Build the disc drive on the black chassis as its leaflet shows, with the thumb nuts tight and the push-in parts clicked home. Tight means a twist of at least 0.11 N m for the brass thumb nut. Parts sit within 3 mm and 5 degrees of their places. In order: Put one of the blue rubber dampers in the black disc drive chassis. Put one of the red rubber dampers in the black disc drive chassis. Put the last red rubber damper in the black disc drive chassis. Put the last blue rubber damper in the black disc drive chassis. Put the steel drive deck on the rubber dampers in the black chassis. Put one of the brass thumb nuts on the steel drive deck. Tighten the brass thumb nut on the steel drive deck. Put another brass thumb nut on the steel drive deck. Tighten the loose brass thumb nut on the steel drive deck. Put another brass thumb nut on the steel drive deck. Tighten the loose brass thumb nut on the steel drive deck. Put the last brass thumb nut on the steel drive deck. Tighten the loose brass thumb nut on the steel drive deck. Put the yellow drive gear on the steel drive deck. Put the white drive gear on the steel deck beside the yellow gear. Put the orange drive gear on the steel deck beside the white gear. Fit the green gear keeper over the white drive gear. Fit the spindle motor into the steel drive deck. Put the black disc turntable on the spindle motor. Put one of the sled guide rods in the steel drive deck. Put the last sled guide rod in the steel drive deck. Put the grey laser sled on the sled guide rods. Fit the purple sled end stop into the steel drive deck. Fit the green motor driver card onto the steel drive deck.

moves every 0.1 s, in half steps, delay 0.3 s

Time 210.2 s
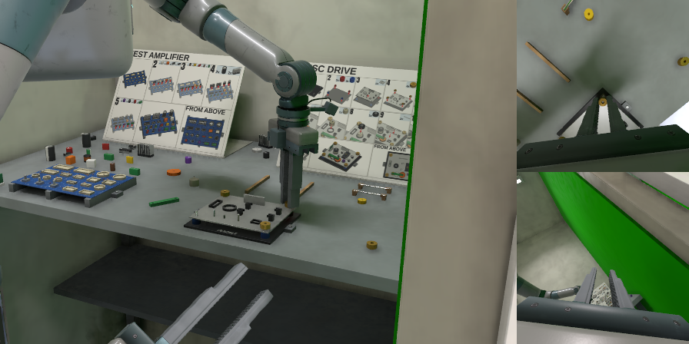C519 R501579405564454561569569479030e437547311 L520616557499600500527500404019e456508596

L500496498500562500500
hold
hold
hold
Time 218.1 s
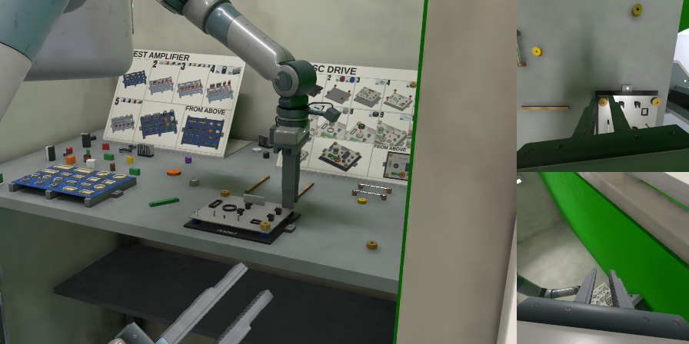C519 R501579405564454561569569479030e437547311 L520615557499600500484499401028e458506596

L498498498500428500500
hold
L498498498500484498500
hold
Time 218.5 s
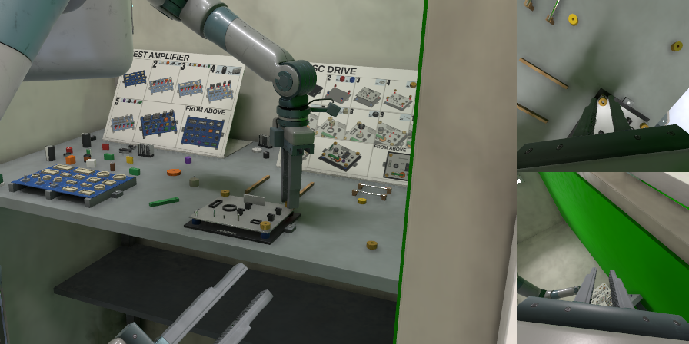C519 R501579405564454561569569479030e437547311 L520615557499600500539500408028e456509596

hold
hold
hold
L500498500500500500472
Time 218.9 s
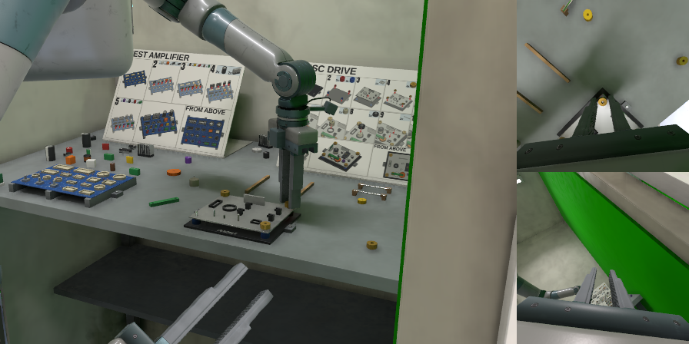C519 R501579405564454561569569479030e437547311 L520615557500600500546500411028e455509596

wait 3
L500498498500508500500
L500498498500520500500
L500498498500534500500e510490501
L498498498500542500500
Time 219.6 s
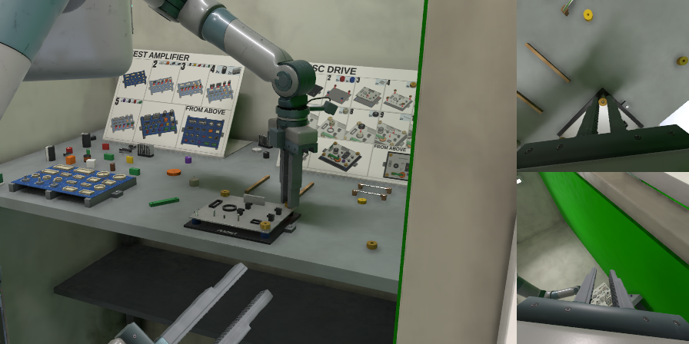C519 R501579405564454561569569479030e437547311 L520615557500600500546500411019e455509596

L498498498500540500500
L496498498500532500500
L498498498500522500500
L498498498500518500500
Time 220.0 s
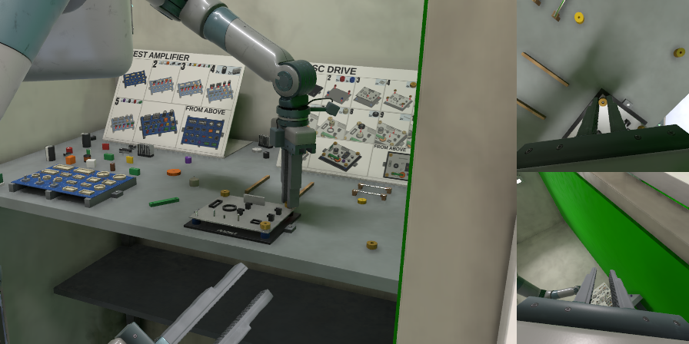C519 R501579405564454561569569479030e437547311 L520615557499600500533500406019e456508596

L498498498500516500500
L498498498500516500500
L498498498500520500500
L498498498500528500500
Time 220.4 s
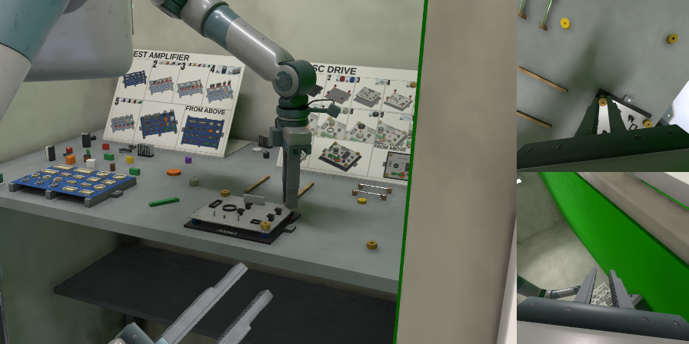C519 R501579405564454561569569479030e437547311 L520615557499600500518500402019e457507596

L498498498500536500500
L498498498500542500500
L500498498500544500500
L500498498500546500500
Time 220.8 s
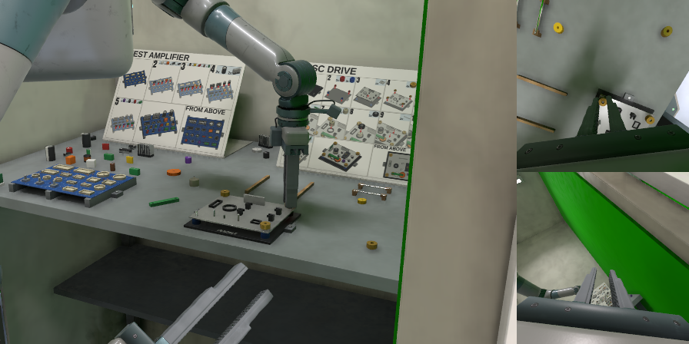C519 R501579405564454561569569479030e437547311 L520615557499600500508500400018e457507596

L498498498500488500500
hold
hold
hold
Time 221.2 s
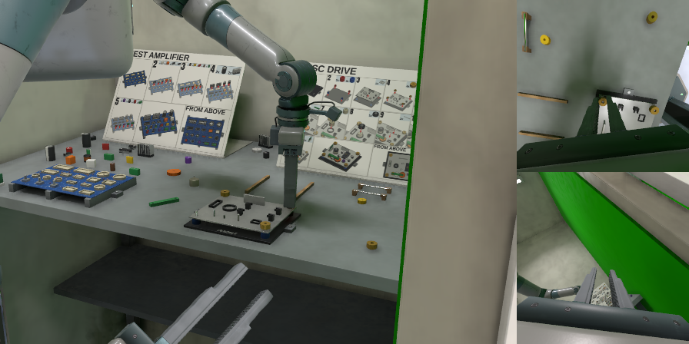C519 R501579405564454561569569479030e437547311 L520615557499600500483500402018e458506596

hold
L498498498500498500514
L498498498500500500510
hold
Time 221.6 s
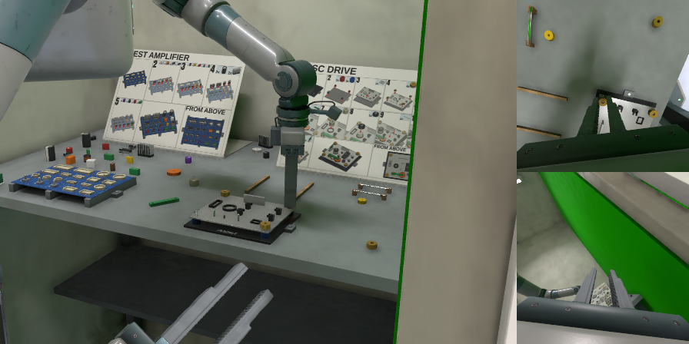C519 R501579405564454561569569479030e437547311 L520615557499600500496500400018e457507596

L498498500500500500500
hold
hold
hold
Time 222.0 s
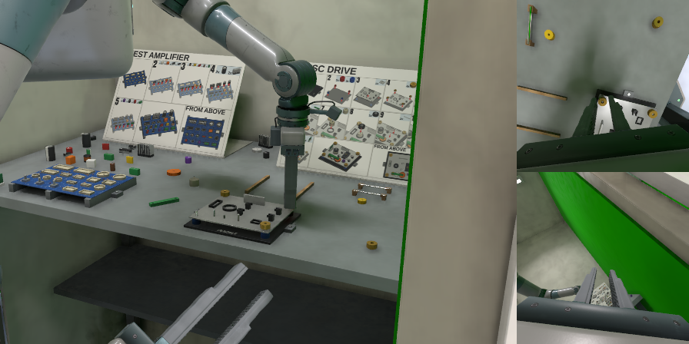C519 R501579405564454561569569479030e437547311 L519615557499600500496500400028e457507596

L498492500
L498482498
L500470498
L502460496500496500500
L511454489500486500500
L520454476500472500500
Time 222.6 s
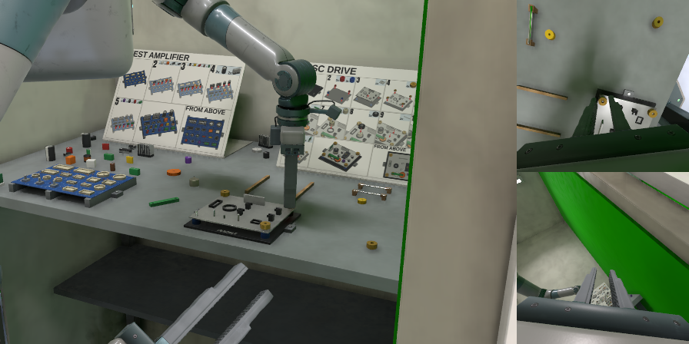C519 R501579405564454561569569479030e437547311 L519614557499600500497500400028e457506596

L540462457500448500500
L558472439500426500500
L577484421500404500500
L588492409502390498500e593538446
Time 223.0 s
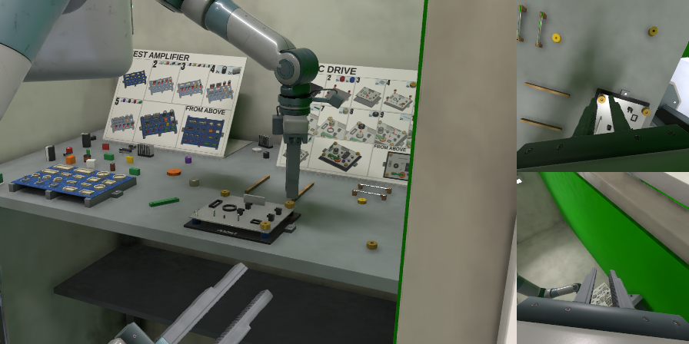C519 R501579405564454561569569479030e437547311 L521608556499600500502500400028e457504597

L595496402502380498500e600542437
L595498400502376498500e599544428
L595498400500376498500e593546424
L593500404500380498500
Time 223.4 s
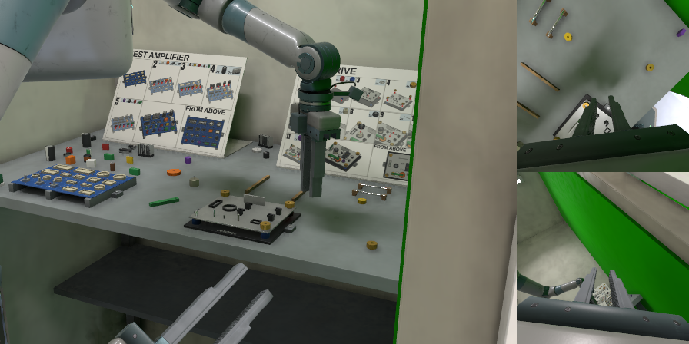C519 R501579405564454561569569479030e437547311 L532605545499600500546500411028e468508591

L582504413500394498500
L569512426500410498500
L549518448500436498500
L531520467500458498500
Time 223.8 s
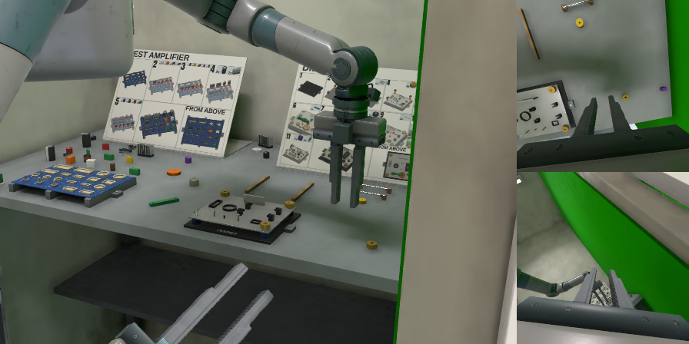C519 R501579405564454561569569479030e437547311 L549605528500600500594500466028e486516577

L516518483
L505514492
hold
hold
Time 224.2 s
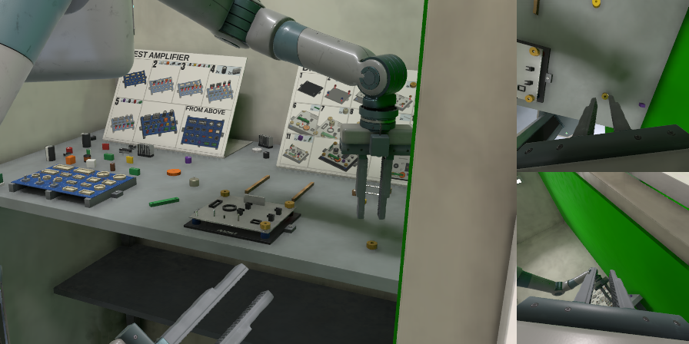C519 R501579405564454561569569479030e437547311 L557608519500600500600500501028e491521569

hold
hold
hold
hold
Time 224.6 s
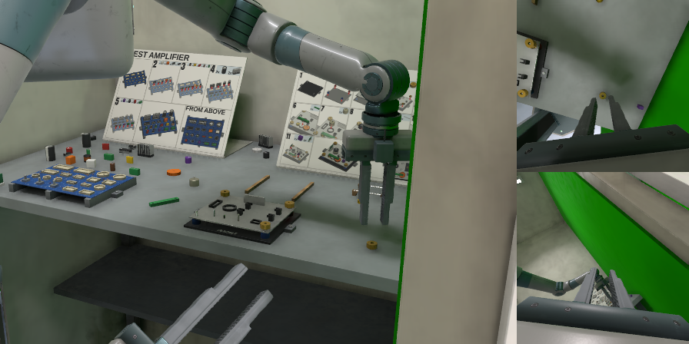C519 R501579405564454561569569479030e437547311 L557610519500600500600500503028e492522569

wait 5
L498498502
hold
hold
L498504502
L498510500
L496526500500498500500
L496540500
L496554500
L496558500
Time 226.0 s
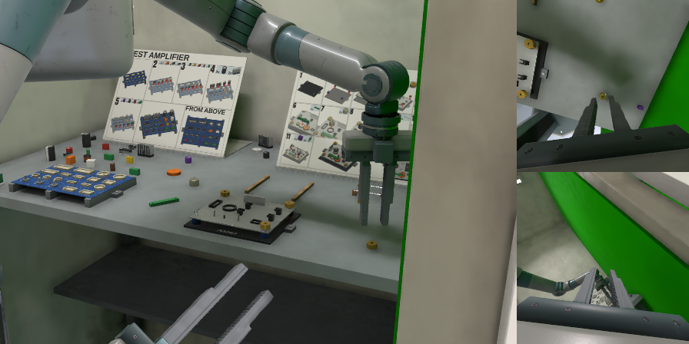C519 R501579405564454561569569479030e437547311 L557611519500600500600500503028e491523569

L498546500500500500500
L498532500
hold
hold
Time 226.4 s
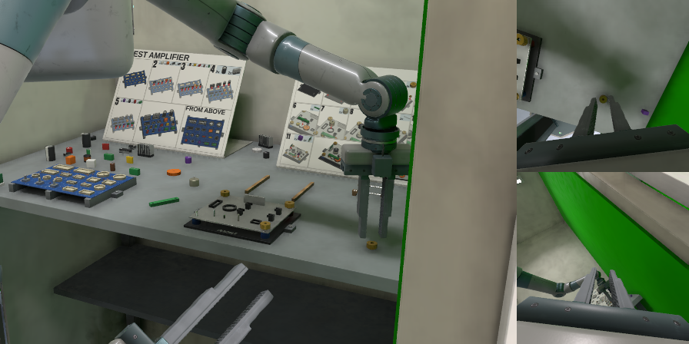C519 R501579405564454561569569479030e437547311 L557619519500600500600500504028e491527566

hold
hold
L498498500500500500472
hold
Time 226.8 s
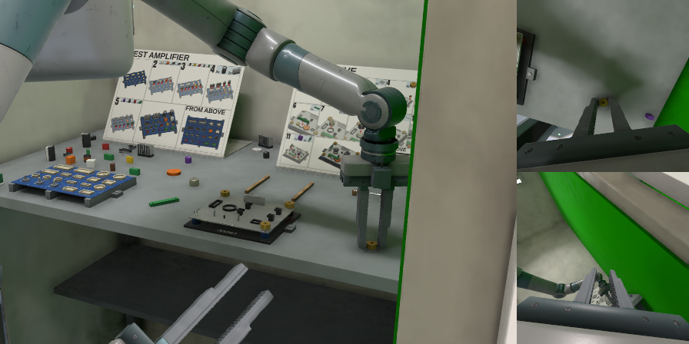C519 R501579405564454561569569479030e437547311 L557622519500600500600500504028e491528565

hold
hold
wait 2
L498490500
L498480500
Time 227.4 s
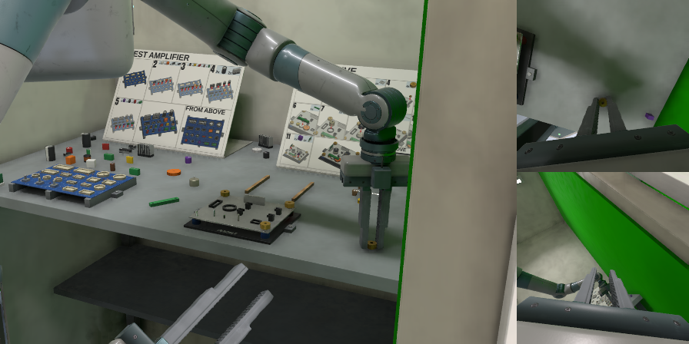C519 R501579405564454561569569479030e437547311 L557622519500600500600500504019e491528565

L498462502
L496450502500498500500
L486440505500490500500e496470526
L469438509500478500500
L442444519500456500500
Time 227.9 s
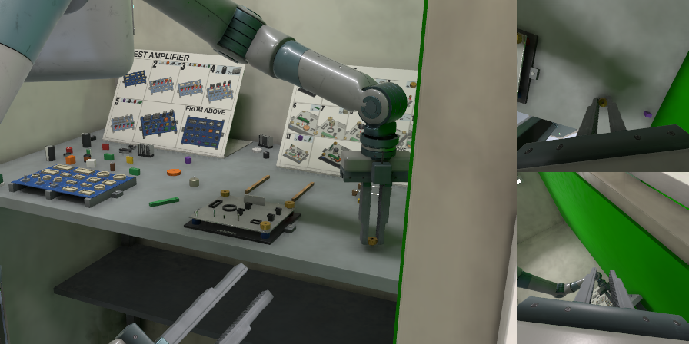C519 R501579405564454561569569479030e437547311 L557619519500600500600500504019e491527566

L413456528498432500500
L382472540498408502500
L363486548498392502500
L349494551500382502500
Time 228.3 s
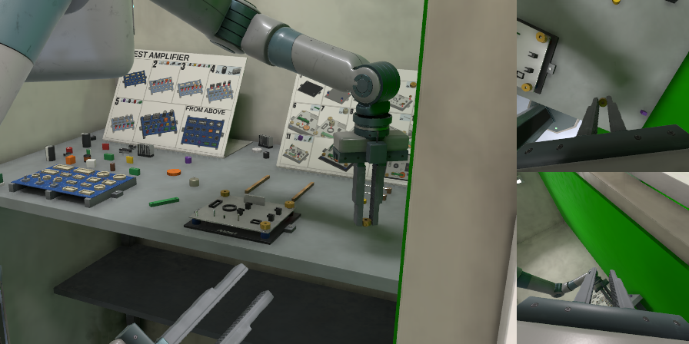C519 R501579405564454561569569479030e437547311 L550609521500600500597499523019e485523574

L345498552500378502500
L343498552500374502500e356502559
L343498552500374502500e353492555
L343498552500374502500e349484549
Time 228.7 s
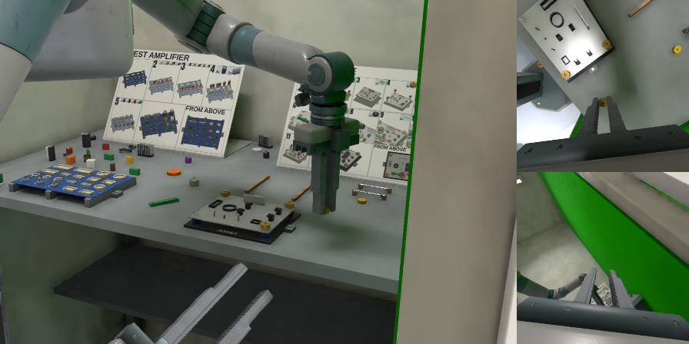C519 R501579405564454561569569479030e437547311 L528607529501600500567500574019e465525584

L343498550500374502500e348474543
L345500550500374500500e348462539
L347500549500378500500
L359504546500388500500
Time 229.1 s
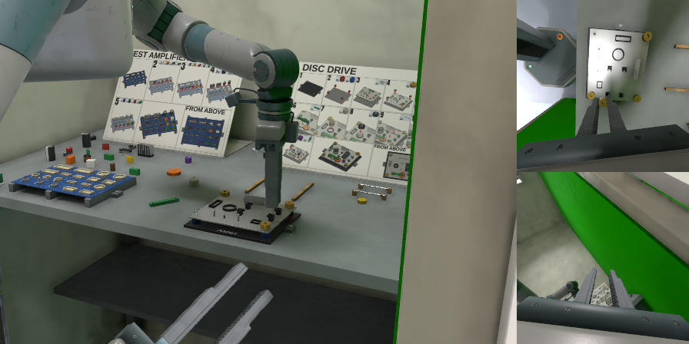C519 R501579405564454561569569479030e437547311 L504607537500600500505500600019e442523593

L378508539500402502500
L407514530500426502500
L438516519500450502500
L465514511500472500500
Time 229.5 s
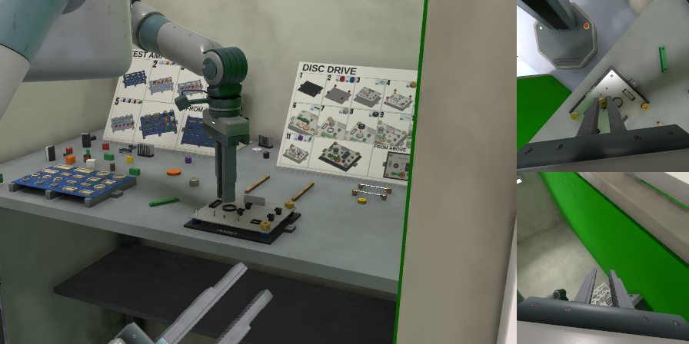C519 R501579405564454561569569479030e437547311 L484608544500600500450500587019e424518596

L484512505
hold
hold
hold
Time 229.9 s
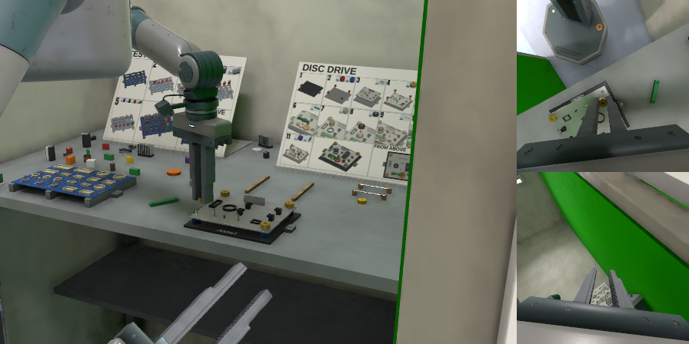C519 R501579405564454561569569479030e437547311 L474610547500600500428500570019e413512598

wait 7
L500498498
hold
L500498496
hold
hold
hold
hold
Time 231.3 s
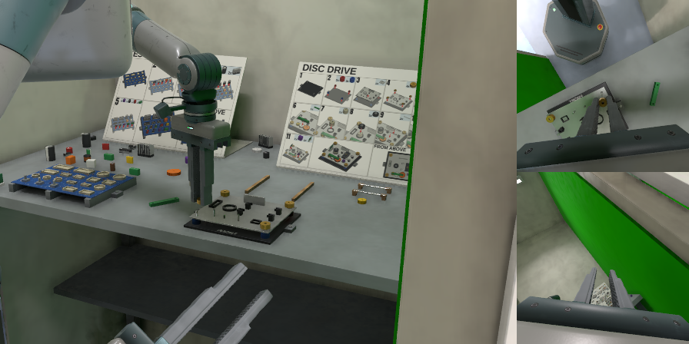C519 R501579405564454561569569479030e437547311 L473611547500600500427500569019e413513598

L496500496
L493500493
L489500489
L487500489
L487500489
L489502489
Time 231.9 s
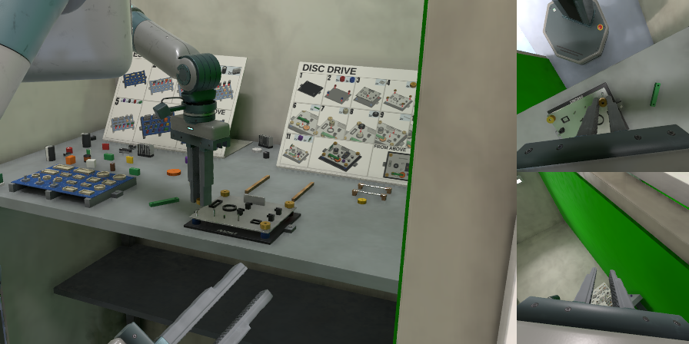C519 R501579405564454561569569479030e437547311 L473611547500600500427500569019e413513598

L491504491
L495506493
L496508496
L498510498
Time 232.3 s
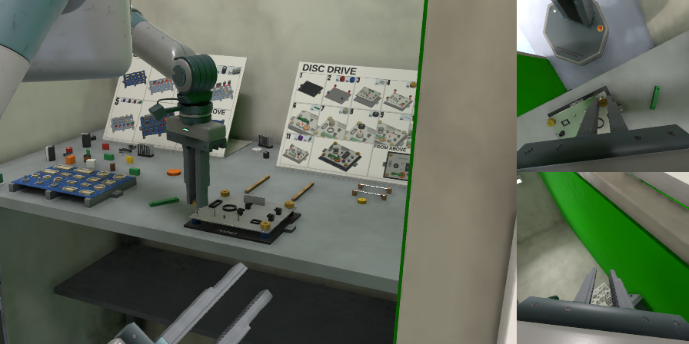C519 R501579405564454561569569479030e437547311 L471611545500600500427500569019e412513597

L498512498
L498514498
L500514498
L500514500
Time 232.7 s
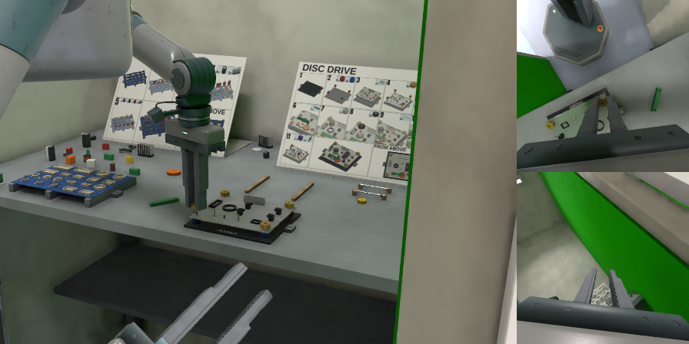C519 R501579405564454561569569479030e437547311 L471613545500600500427500569019e412514597

L500510500
hold
L500498498
hold
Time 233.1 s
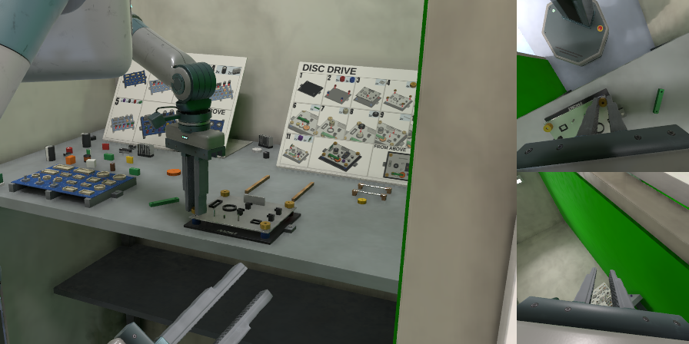C519 R501579405564454561569569479030e437547311 L471615545500600500427500569019e412515597

hold
hold
hold
hold
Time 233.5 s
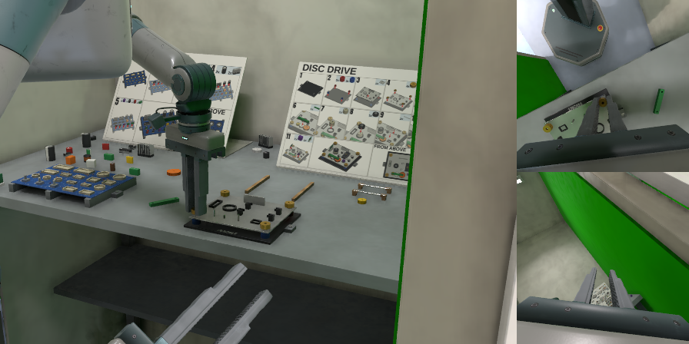C519 R501579405564454561569569479030e437547311 L471615545500600500427500569019e412515596

L500500500500536498500
L500500500500574498500
L500500500500614498500
L500500500500636500500
L500500500500650500500
L500500500500656500500
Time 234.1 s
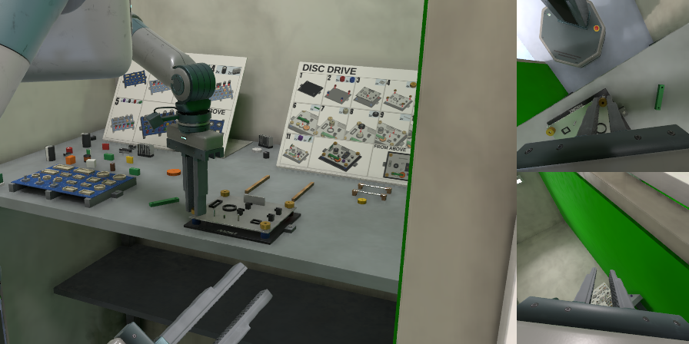C519 R501579405564454561569569479030e437547311 L471615545500600500444500583019e413514597

L500500500500658498500
L500500500502660498500e521482508
L502500500502660498500
L502500500502660500500
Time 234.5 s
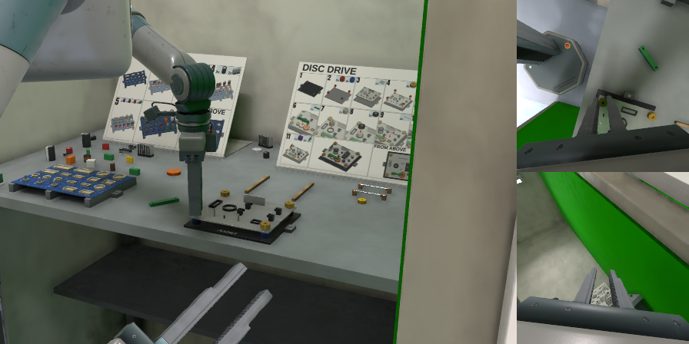C519 R501579405564454561569569479030e437547311 L471615545500600500520500598019e415512598

L502500500502658500500
L502500500500658500500
L502500498500660498500
L502500498500660498500
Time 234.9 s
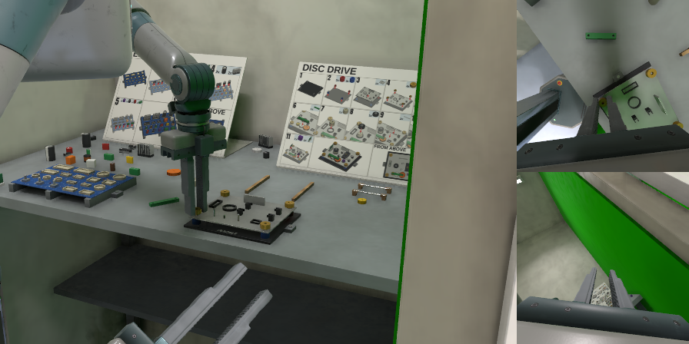C519 R501579405564454561569569479030e437547311 L471616545500600500588500548019e418510599

L502500498500660498500
L500500498500658498500
L500500498500658498500e526484504
L500500498500660498500
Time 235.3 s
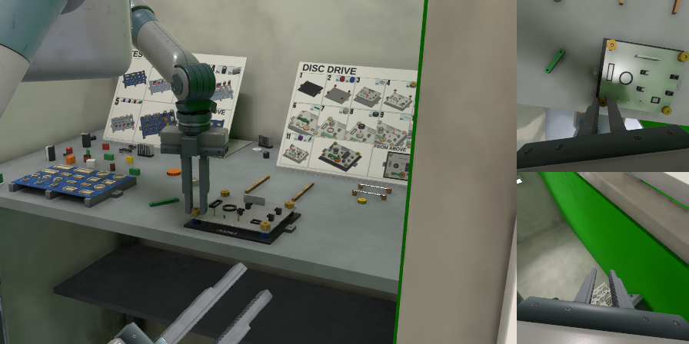C519 R501579405564454561569569479030e437547311 L471616545500600500597500475019e420508600

L500498498502660498500
L500498498502658500500
L500498498502646500500
L498498498500624500515
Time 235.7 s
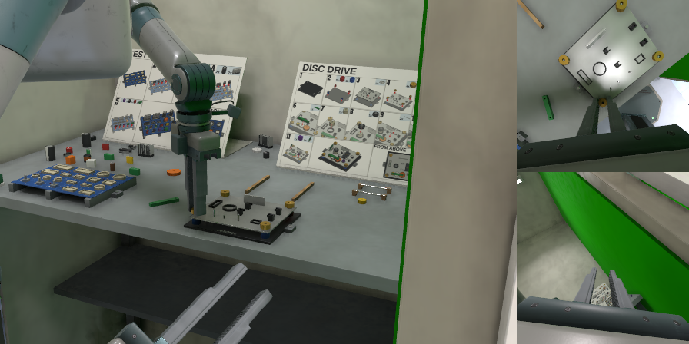C519 R501579405564454561569569479030e437547311 L471616545500600500534499406019e424505601

L500498498500552500510
L498498500500476500500
L498500500500404500500
L498500500500364500500
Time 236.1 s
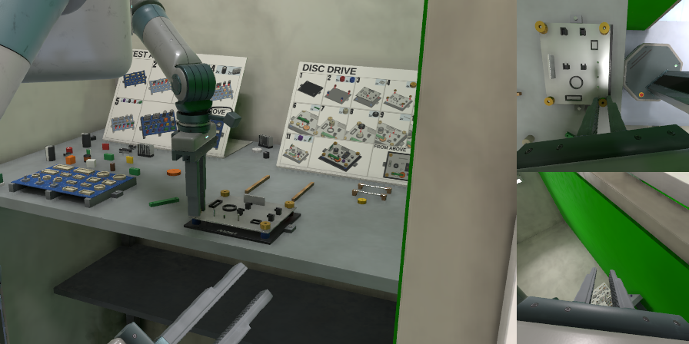C519 R501579405564454561569569479030e437547311 L471616545500600500459500409034e427503602

L498500500500344500500
L498498500500338500500e482512496
L498498500500336500500
L498498500500336500500
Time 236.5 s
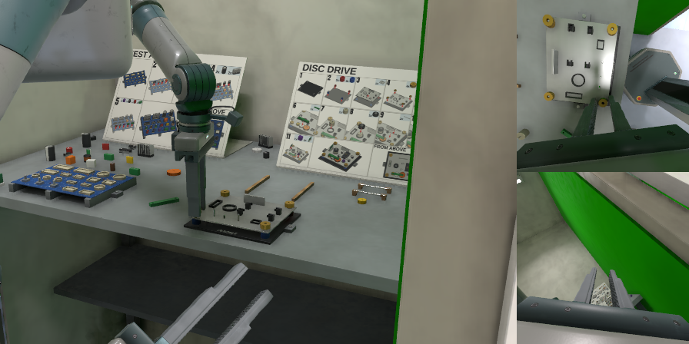C519 R501579405564454561569569479030e437547311 L471616545500600500493500400029e425505601

L498498498500336500500
L498498498500336500500
L498498498500336500500
L498500498500336500500
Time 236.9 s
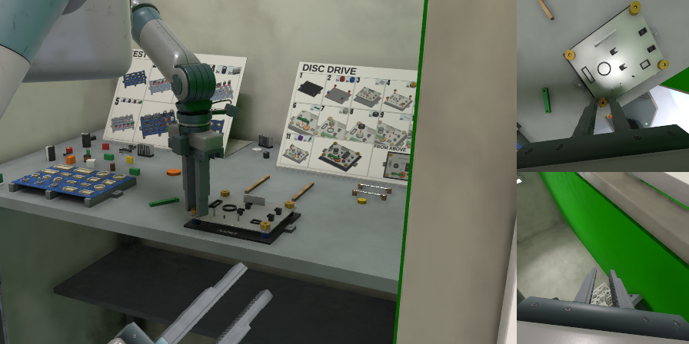C519 R501579405564454561569569479030e437547311 L471616545500600500572500431029e422507601

L498500498500336500500
L498500498500336500500e484512495
L500498500500334500500
L500498500500334500500
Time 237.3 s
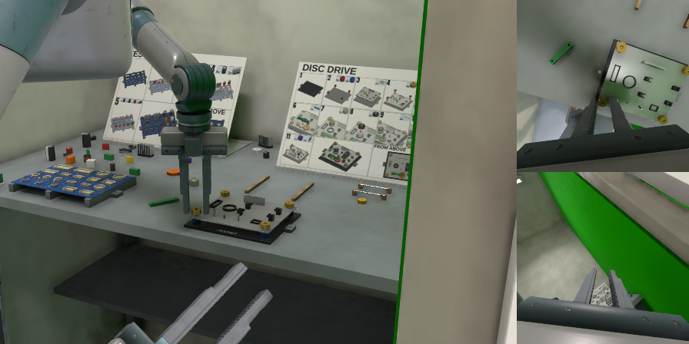C519 R501579405564454561569569479030e437547311 L471616545500600500597500524029e418510599

L500498498500334500500
L498498498500336500500
L498498498500336500500
L498498500500336500500e483514492
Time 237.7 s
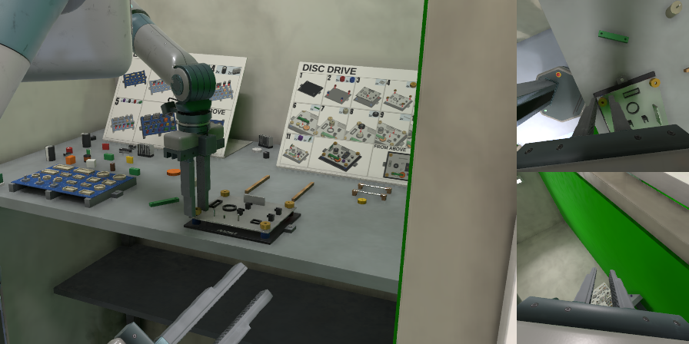C519 R501579405564454561569569479030e437547311 L471616545500600500542500591029e416512598

L500500500500336500500
L500500500500336500500
L500500498500336500500
L498498498500338500500
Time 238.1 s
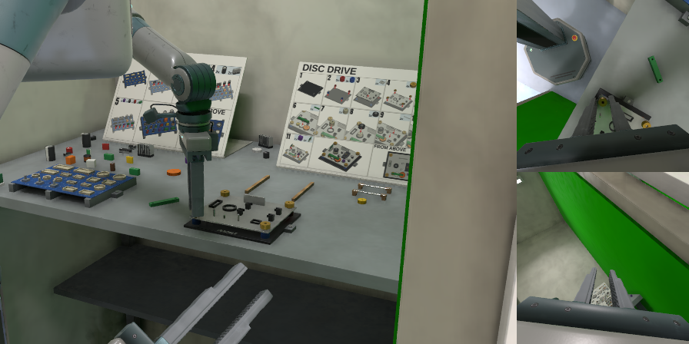C519 R501579405564454561569569479030e437547311 L471616545500600500456500590029e413515597

L498498498500348498500e483514490
L498498498500372498471
L500498500500444498500
L500500498500522500500
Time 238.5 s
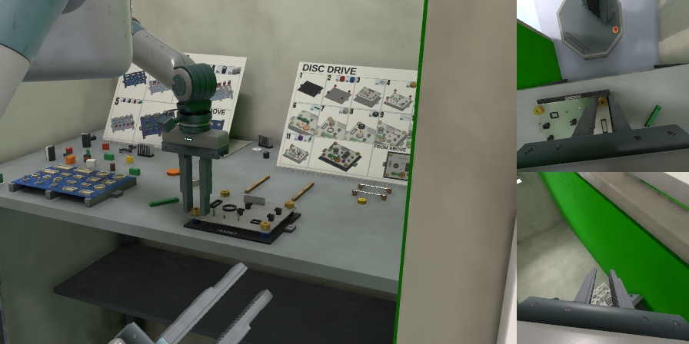C519 R501579405564454561569569479030e437547311 L471616545500600500405500533029e410517595

L500498498500594500500
L500498498500636500500
L500498498500656500500
L500498498500662500500
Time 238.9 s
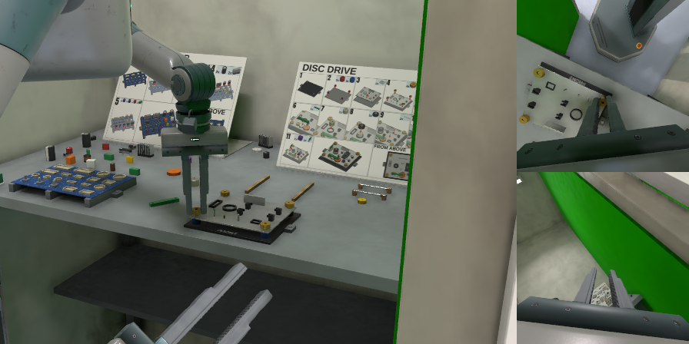C519 R501579405564454561569569479030e437547311 L471616545500600500401500488018e409518595

L500498498500664500500
L498498500500664500500e521478512
L498498500500664500500
L498498500502664498500
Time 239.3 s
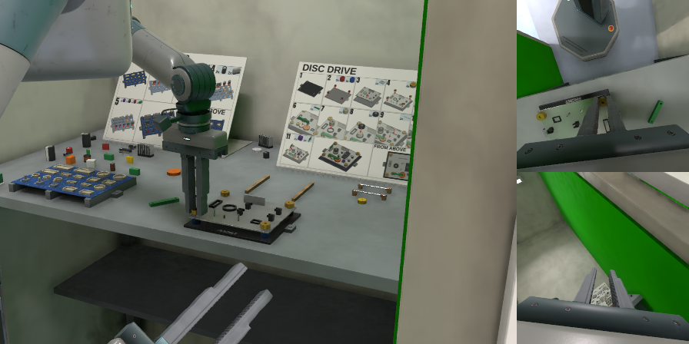C519 R501579405564454561569569479030e437547311 L471616545500600500428500569018e412515596

L500498500502664498500
L500498500502664498500
L500498500502664500500
L500498500502664500500
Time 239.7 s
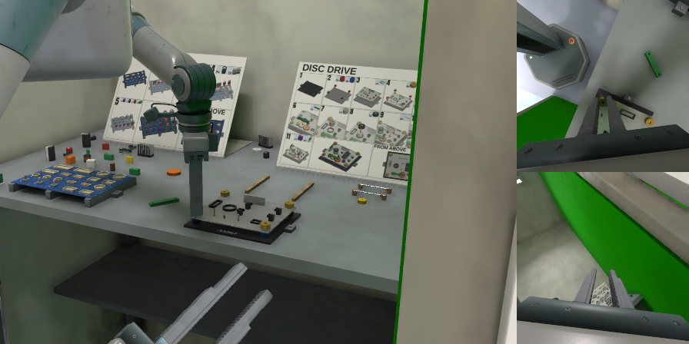C519 R501579405564454561569569479030e437547311 L471616545500600500508500600018e415512598

L500498500502666500500e523482508
L500498500502666500500
L500498500500666498500
L500498500500664498500
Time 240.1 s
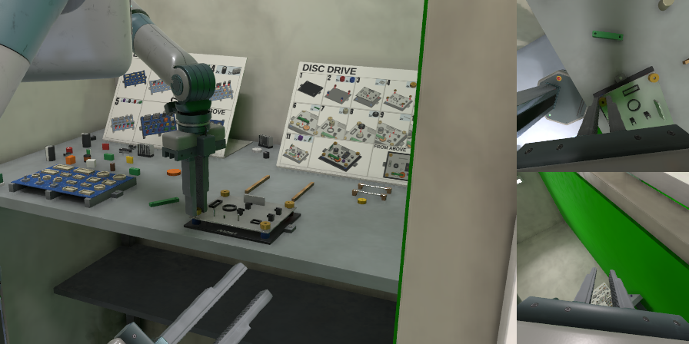C519 R501579405564454561569569479030e437547311 L471616545500600500583500556018e418510599

L500498500500664498500
L500498500502664498500
L500498500502664498500
L500498500502664498500e524482506
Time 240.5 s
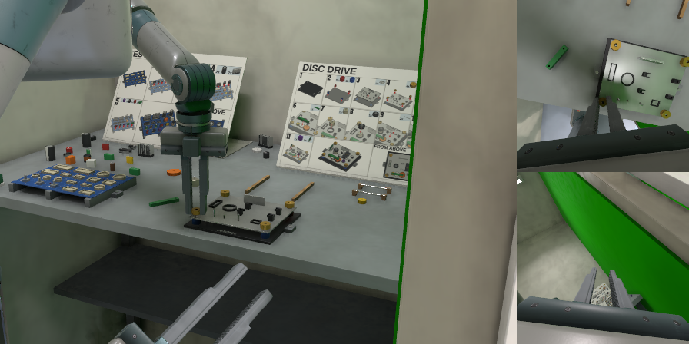C519 R501579405564454561569569479030e437547311 L471616545500600499596500470018e421508600

L500498500500664500500
L500498500500664500500
L500498500500654500500
L500498500500634500500
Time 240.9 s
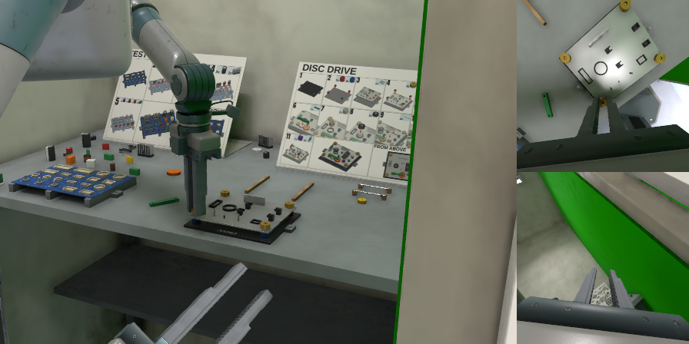C519 R501579405564454561569569479030e437547311 L471616545500600500547500412018e423506601

L500498500500592500500
L500498500500552498500
hold
hold
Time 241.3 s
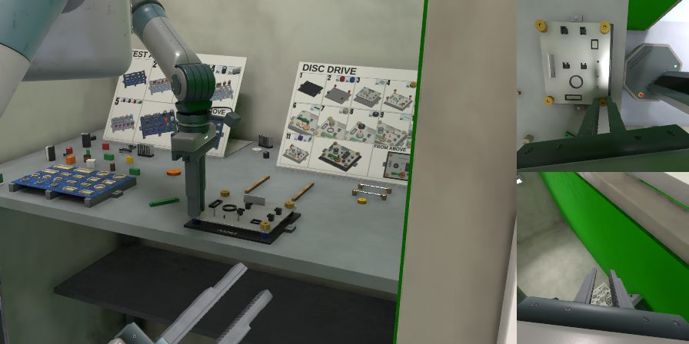C519 R501579405564454561569569479030e437547311 L471616545500600500458500409018e427503602

hold
hold
L500498500500462500514
L500498500500424500511
